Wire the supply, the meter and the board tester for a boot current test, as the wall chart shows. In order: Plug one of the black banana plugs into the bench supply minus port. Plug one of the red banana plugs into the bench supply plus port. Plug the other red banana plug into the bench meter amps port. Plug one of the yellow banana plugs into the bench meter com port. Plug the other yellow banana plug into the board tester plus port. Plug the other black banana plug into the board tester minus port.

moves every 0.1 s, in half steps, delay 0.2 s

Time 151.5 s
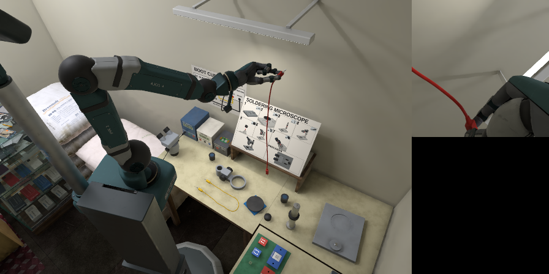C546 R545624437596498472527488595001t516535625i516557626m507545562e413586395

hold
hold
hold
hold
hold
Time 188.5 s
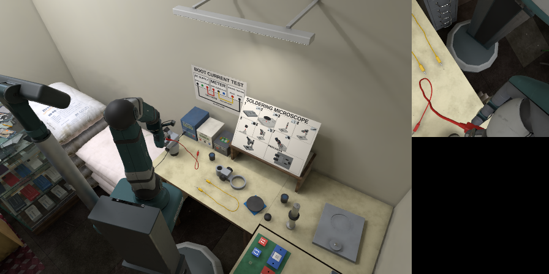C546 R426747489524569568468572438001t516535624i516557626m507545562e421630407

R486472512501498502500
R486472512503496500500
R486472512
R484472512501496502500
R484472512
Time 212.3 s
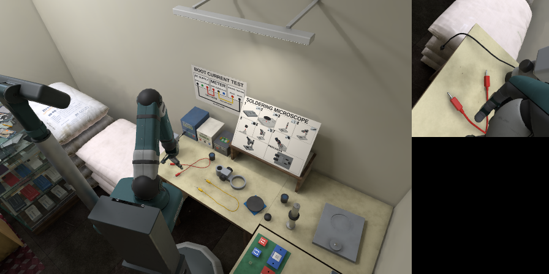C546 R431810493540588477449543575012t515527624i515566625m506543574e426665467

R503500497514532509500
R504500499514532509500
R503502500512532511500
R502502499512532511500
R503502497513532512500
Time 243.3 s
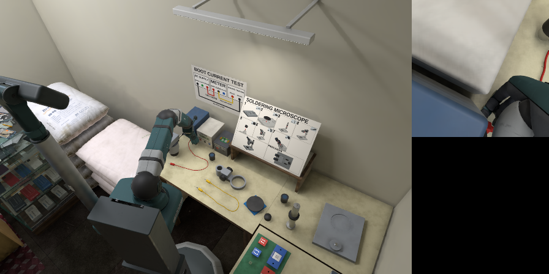C546 R443826562465572560552568448000t513535606i519554607m507545563e435706482

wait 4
R507498518
hold
hold
R508498515
hold
hold
R502500506
R502498509
R501498507
R500498506
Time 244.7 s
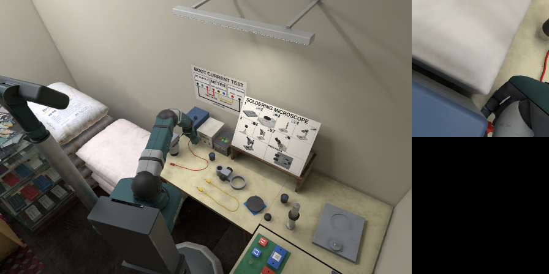C546 R443826562465572560552569449000t512535606i519554607m507545563e435706482

hold
hold
R501500502500500500500 B500500500
hold
hold
hold
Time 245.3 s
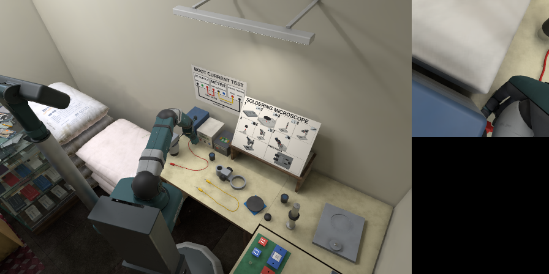C546 R443826562465572560551569449000t513535606i519554607m507545563e435706482

R500500500
hold
hold
hold
hold
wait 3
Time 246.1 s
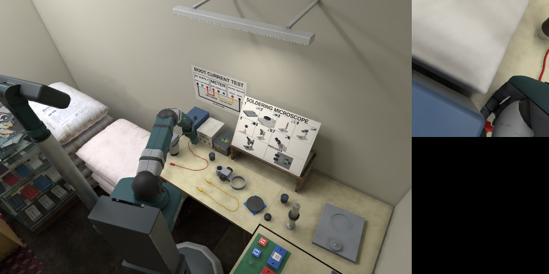C546 R443826562465572560551569449000t514535606i519554607m507545563e434705482

hold
Rt503509495i502490494
Rt500501500i500499500
Rt500498500i499502500
Rt500496500i499503499
Rt501492500i499510499m500499502
Rt503491501i499511499m500499506
Rt503494500i499507500
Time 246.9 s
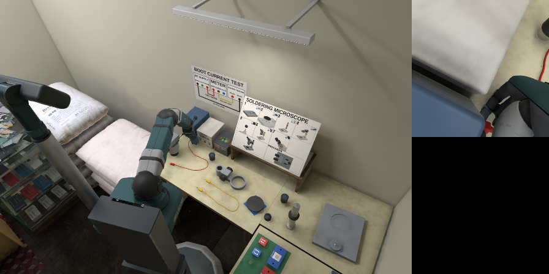C546 R443826562465572560551569449005t513531606i518558607m507545563e434705482

Rt503501500i500501501m500500506
Rt502504500i500499501m500500506
hold
hold
hold
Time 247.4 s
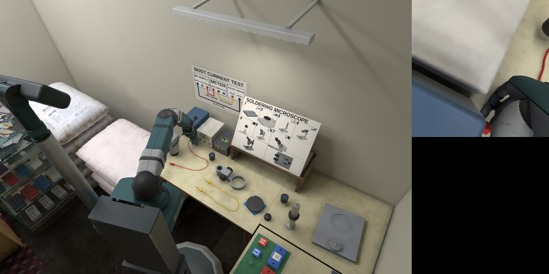C546 R443826562465572560551569449012t517527607i518566608m507544572e434705482

R498498501m499500501
R497498503502498499500
R496498501504496499500m500500501
R493498495504494499500m500500501
R492498491504494499500
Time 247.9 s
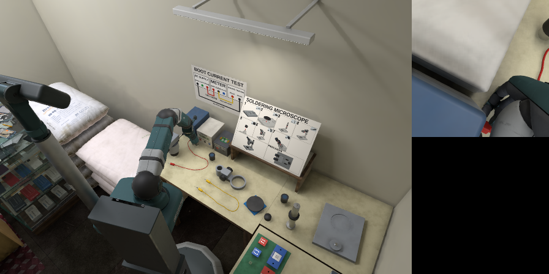C546 R443826562464571560552569450011t518529607i518566608m506544574e434705482

R491498489506494498500
R492498491506494498500
R493498492504494499500
R495498494502496499500
R496498495502498499500
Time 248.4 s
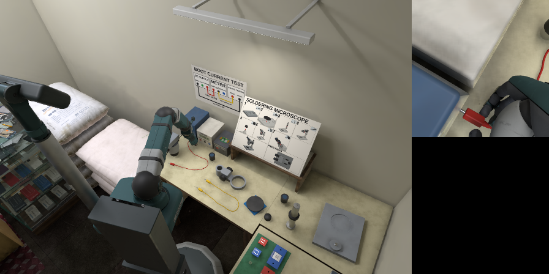C546 R440825560462569562556570456011t518529607i518566608m506544575e433702482

hold
hold
hold
R500502500
R500504497
R500506494
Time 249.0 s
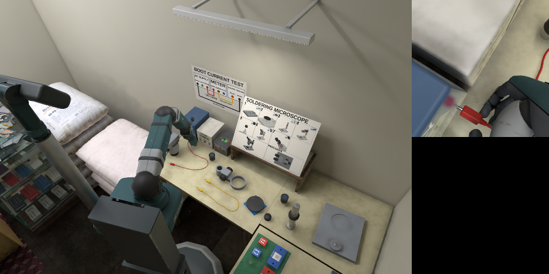C546 R440825560461569562557570457011t518529607i518566608m506544575e433701482

R502506493
R502504496
hold
hold
Rt500505500i500495500
hold
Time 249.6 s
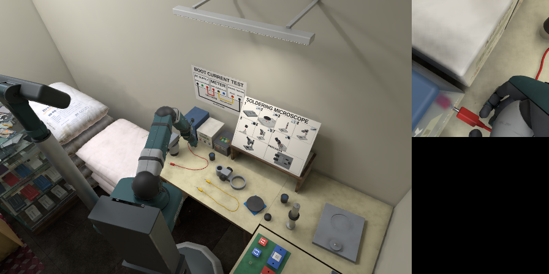C546 R440826559461569562557570457011t518529607i518566608m506544575e433701482

Ri501495500
Ri501494500
hold
Rt500502500i500494500
Rt500503499i500494499
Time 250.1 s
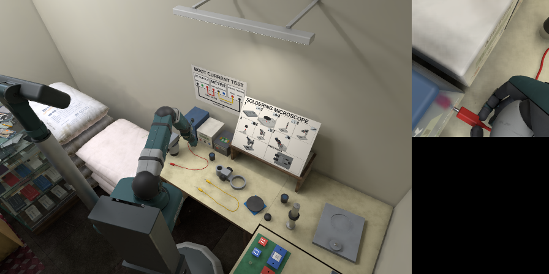C546 R440826559461569562557570457003t518533607i518560608m506544575e433701482

Rt500501499i501495499
Rt501502498i501497498m500500499
Rt501505497i501495496m500500497
hold
Rt501507497i501494497m500500497
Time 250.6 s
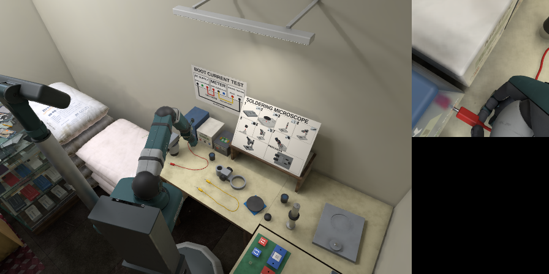C546 R440826558461569562557570457000t518535606i519554608m506544574e433701482

Rt500505498m500500497
Rm500500497
Rt501505498i501494497m500500497
Rm500500497
Rt501506497i501493497m500500497
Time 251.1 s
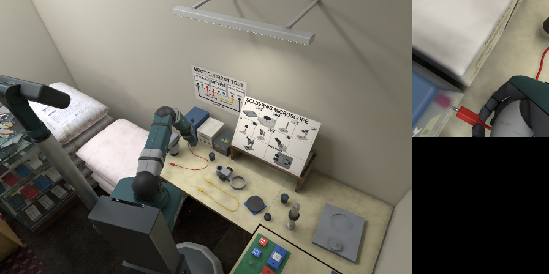C546 R440826558461569562557570457000t518536605i519553607m506544569e433701482

Rt501508496i502492496m500500497
Rt501510496i502491495m500500497
Rt501511495i501489493
Rt501512494i500488493m500501498
Rt501513493i502487492
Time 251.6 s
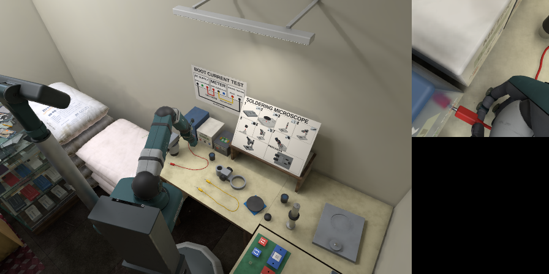C546 R440826558461569562557570457000t519537605i521552608m506544564e433701482

R504500505
R507500508t502514493i503487491
R508500509
hold
R506498510
